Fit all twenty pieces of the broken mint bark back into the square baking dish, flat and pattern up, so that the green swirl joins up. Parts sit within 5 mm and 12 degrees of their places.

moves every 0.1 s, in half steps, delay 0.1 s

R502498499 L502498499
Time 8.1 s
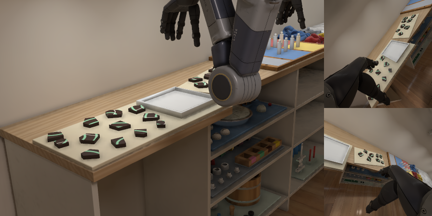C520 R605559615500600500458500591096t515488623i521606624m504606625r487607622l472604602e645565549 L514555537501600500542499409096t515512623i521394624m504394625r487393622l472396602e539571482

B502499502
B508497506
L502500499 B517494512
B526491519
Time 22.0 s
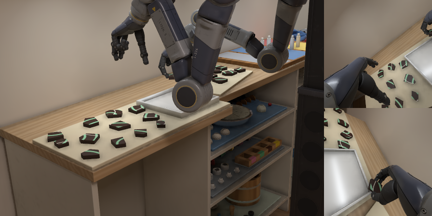C520 R504611652500600501400500501030t515522624i524567625m506568626r490543556l478542551e594590625 L474575572501600500575499434096t515512623i523394624m506394625r490460566l479461560e518591531

R470498449498466501500
R469498451500466500500
R467498449500466500500
R469500451500468500500
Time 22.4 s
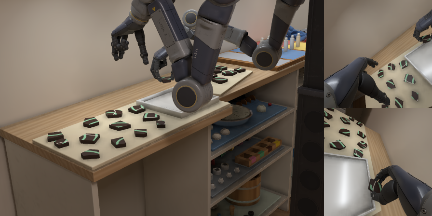C520 R497611641501600500403501475030t515522624i524567625m506568626r490543556l478542551e588587628 L474575572501600500575499434096t515512623i523394624m506394625r490460566l479461560e518591531

R471504451498468501500
R473506450498466501500
R473506450501466502500
R473508452501468502500
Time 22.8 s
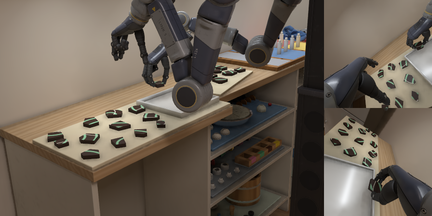C520 R490612630500600500413501451030t515522624i524567625m506568626r490543556l478542551e582584630 L474575572501600500575499434096t515512623i523394624m506394625r490460566l479461560e518591531

R475508455498470501500
R479510460498472501500
R480512467500476500500
R485514473500482500500
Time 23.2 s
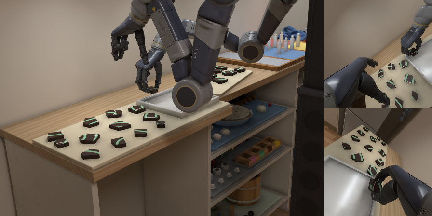C520 R484615621500600500426500433030t515522624i524567625m506568626r490543556l478542551e575581631 L474575572501600500575499434096t515512623i523394624m506394625r490460566l479461560e518591531

R489516478498488501500
R494514487
R498512494
hold
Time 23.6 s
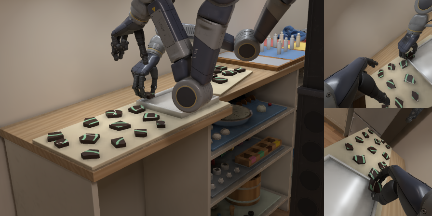C520 R482618618500600500429500429030t515522624i524567625m506568626r490543556l478542551e573580630 L474575571501600500575499434096t515512623i523394624m506394625r490460566l479461560e518591531

hold
hold
R503500500
hold
R503500500i499495499m501495498
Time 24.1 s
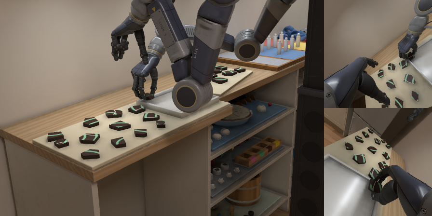C520 R482619618500600500429500429030t515522624i524567625m506568626r490543556l478542551e573580630 L474575572501600500575499434096t515512623i523394624m506394625r490460566l479461560e518591531

hold
hold
hold
R503500500500498500500
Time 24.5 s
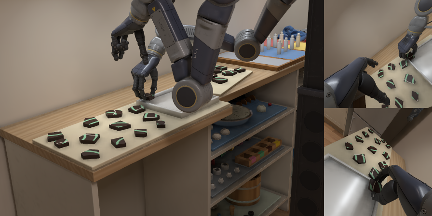C520 R482619618500600500429500429030t515522624i524567625m507568625r490543556l478542551e573580630 L474575572501600500575499434096t515512623i523394624m506394625r490460566l479461560e518591531

R503502500
R503504500501498502500
R503504500
R503504500500498500500
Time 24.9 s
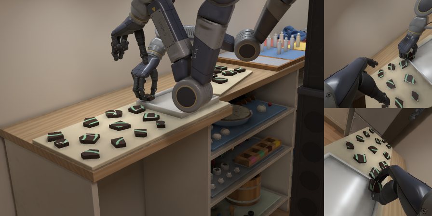C520 R482620618499600500430500428030t515522624i524567625m507568625r490543556l478542551e573580630 L474575572501600500575499434096t515512623i523394624m506394625r490460566l479461560e518591531

hold
R502502499
hold
R503500500
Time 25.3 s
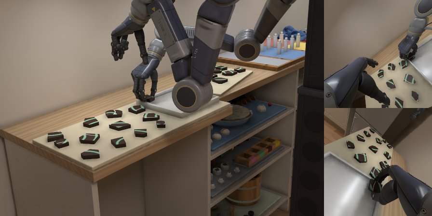C520 R482621618500600500431500428030t515522624i524567625m507568625r490543556l478542551e573580630 L474575572501600500575499434096t515512623i523394624m506394625r490460566l479461560e518591531

R504500502
hold
R503500500
R503502500
R503498500
hold
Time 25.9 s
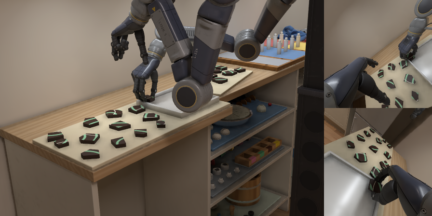C520 R482621619500600500431500428030t515522624i524567625m507568625r490543556l478542551e573580630 L474575572501600500575499434096t515512623i523394624m506394625r490460566l479461560e518591531

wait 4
R502498499
R499500498500502500500
R499500498
R499500498
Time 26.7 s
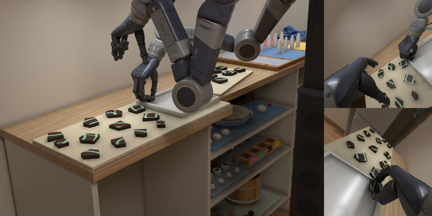C520 R482621618500600500430500428030t515522624i524567625m507568625r490543556l478542551e573580630 L474575572501600500575499434096t515512623i523394624m506394625r490460566l479461560e518591531

hold
hold
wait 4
Rt501508499i500497500m499497499
R502498499t500503500i500499500m500499500
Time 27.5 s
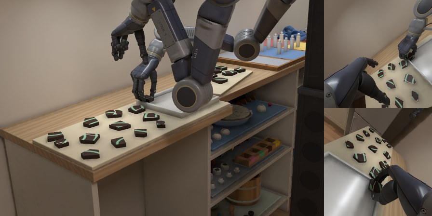C520 R481621618500600500430500429030t515522624i524567625m507568625r490543556l478542551e573579630 L474575572501600500575499434096t515512623i523394624m506394625r490460566l479461560e518591531

Rt500499500i500501500m500501500
Rt500498500i500502500m501502500
Rt500497500i500504500m500504500
hold
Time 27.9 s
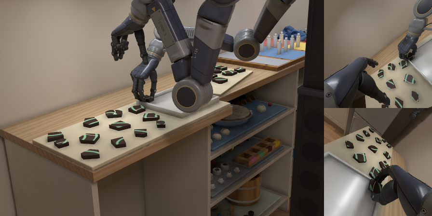C520 R481621618500600500430500429035t515519625i524569625m507570625r490543556l478542551e572579630 L474575572501600500575499434096t515512623i523394624m506394625r490460566l479461560e518591531

Rt500499500
Rt500501500
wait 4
R504494502
R507488505500502500500
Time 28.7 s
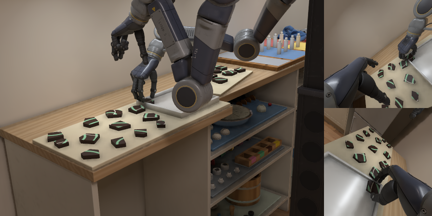C520 R481621618500600500430500429037t515519625i524571626m507572625r490543556l478542551e572579630 L474575572501600500575499434096t515512623i523394624m506394625r490460566l479461560e518591531

R513482515500506500500i500502500m500501500r500499502l500499501
R521478524500510500500r500498506l501498505
R530474538500518500500r500499505l500499504
R537474550500524500500i500502500m499502500r500499503l501499506
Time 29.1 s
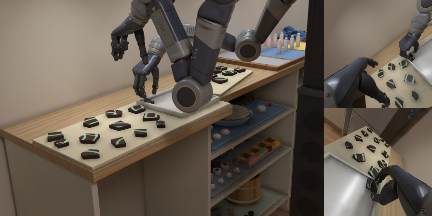C520 R484617622500600500426500433038t515520625i524573626m507573625r490541559l478540554e577581631 L474575571501600500575499434096t515512623i523394624m506394625r490460566l479461560e518591531

R547480565500528500500r500498504
R554484575500532500500t500498500i500503500m500503500l501499504
R556486578502532499500r500499503l500500502
R557486580502530499500t500497500i500503500m500502500r500500502
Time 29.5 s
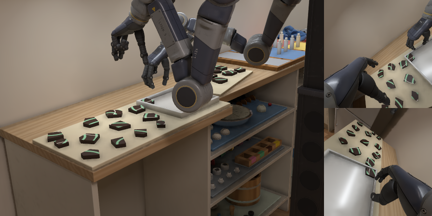C520 R495612637499600500412499452042t515519625i524575626m506575625r490539564l479539559e586586630 L474575572501600500575499434096t515512623i523394624m506394625r490460566l479461560e518591531

R556488581500530500500
R555492580500530500500t500497500i500502500m500502500r500501501
R555496580499530498500m500502500
R555496580500530497500t500497500i500502500m500503500
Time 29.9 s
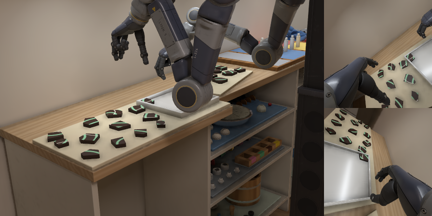C520 R507610655500600500404500473047t515516625i524578626m506578625r490540566l479539559e593588629 L474575572501600500575499434096t515512623i523394624m506394625r490460566l479461560e518591531

R556496578502530499500i500502500
R558498577502530499500t500497500i500503500m500503500
R557498580500530500500
R557502583500530500500t500497500i500503500m500503500
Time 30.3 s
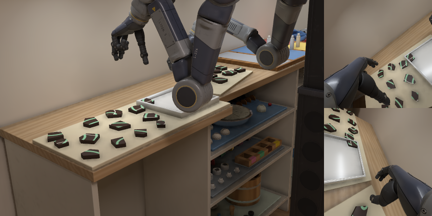C520 R519610673500600500400500496053t515513625i524580626m506581625r490540566l479539559e597589630 L474575572501600500575499434096t515512623i523394624m506394625r490460566l479461560e518591531

R556504581500530500500
R556502578502530499500t500498500i500503500m500502500
R557502580502530499500
R556504581500528500500t500497500i500503500m500502500
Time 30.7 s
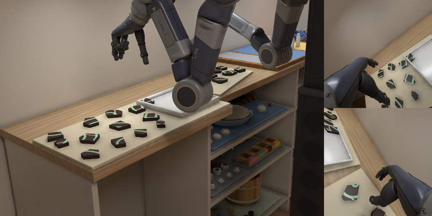C520 R532611691500600500402500520058t515511625i524583626m506583625r490540566l479539559e599588632 L474575572501600500575499434096t515512623i523394624m506394625r490460566l479461560e518591531

R555506580500530500500m500502500
R553508578502530499500t500497500i500502500m500503500
R554510575502530499500
R555510574503530500500
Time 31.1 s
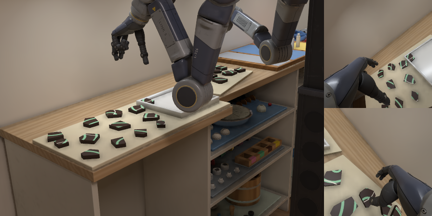C520 R544613709500600499409501541063t515508625i524586626m506586625r490540566l479539559e600586637 L474575572501600500575499434096t515512623i523394624m506394625r490460566l479461560e518591531

R547516565501528502500
R541520557500526500500
R532524544502518499500
R523524530502510499500
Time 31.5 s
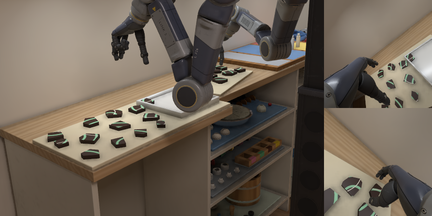C520 R554617723500600499419501559064t515507625i524586626m506587625r490540566l479539559e600584641 L474575572501600500575499434096t515512623i523394624m506394625r490460566l479461560e518591531

R513518515
R507512505
R502506499
hold
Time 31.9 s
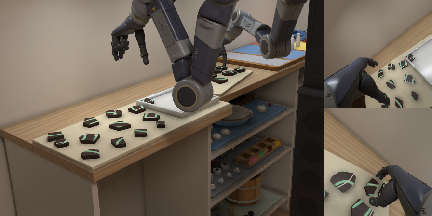C520 R556621727500600499421501561064t515507625i524586626m506587625r490540566l479539559e600584641 L474575572501600500575499434096t515512623i523394624m506394625r490460566l479461560e518591531

hold
hold
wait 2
R499498496
hold
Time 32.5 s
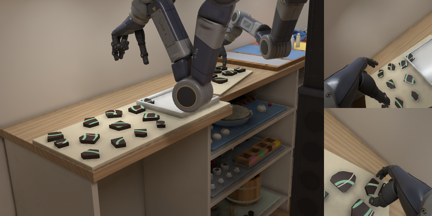C520 R556621727500600499421501561064t515507625i524586626m506587625r490540566l479539559e600584641 L474575572501600500575499434096t515512623i523394624m506394625r490460566l479461560e518591531

hold
hold
R500502497
R500506497501502502500
R500512497
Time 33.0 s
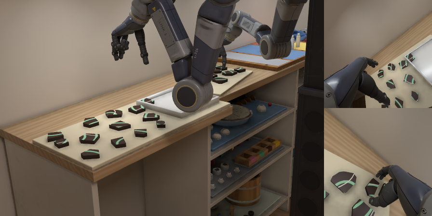C520 R556622726500600500421501561064t515507625i524586626m506587625r490540566l479539559e600584641 L474575572501600500575499434096t515512623i523394624m506394625r490460566l479461560e518591531

R499514498
R500512500
R502508499
R502504499
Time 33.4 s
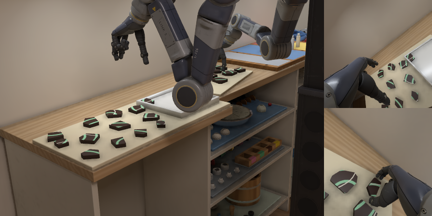C520 R555625727500600500421500562064t515507625i524586626m506587625r490540566l479539559e600584640 L474575572501600500575499434096t515512623i523394624m506394625r490460566l479461560e518591531

hold
hold
Rt500503500i500496500m500496500
Rt500504500m500495500
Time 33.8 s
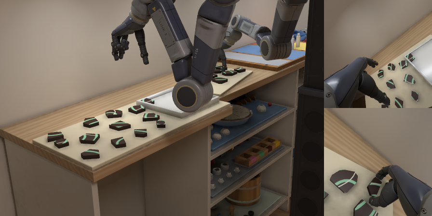C520 R555625727500600500421500562063t515507625i524586626m506586625r490540566l479539559e600584640 L474575572501600500575499434096t515512623i523394624m506394625r490460566l479461560e518591531

Ri500495500m500495500
Rt500503500i500495500m500495500
Rt500503500i500495500m500495500
Rt500498500i499500500m500495500
